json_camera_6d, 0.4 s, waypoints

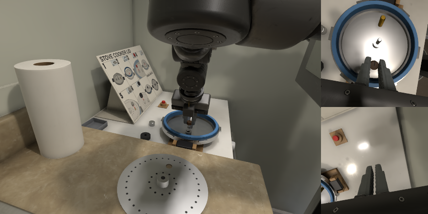R 134 -178 930, -4 90 43, 38 -38 84, 6. L 101 46 625, 9 65 76, 96 16 -25, 16. Base. Camera 391, 4 -90 -43
{"right": {"position": [0.134, -0.178, 0.930], "rotation": [-0.923, -0.198, 0.330, 0.383, -0.382, 0.841], "gripper": 0.006}, "left": {"position": [0.101, 0.046, 0.625], "rotation": [0.280, -0.747, 0.603, 0.956, 0.160, -0.245], "gripper": 0.016}, "base": [0.000, 0.000, 0.000]}

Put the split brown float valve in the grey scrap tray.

{"right": {"position": [0.134, -0.178, 0.930], "rotation": [-0.923, -0.198, 0.330, 0.383, -0.381, 0.842], "gripper": 0.008}, "left": {"position": [0.060, 0.018, 0.617], "rotation": [0.116, -0.767, 0.631, 0.993, 0.089, -0.074], "gripper": 0.000}, "base": [0.000, 0.000, 0.000]}
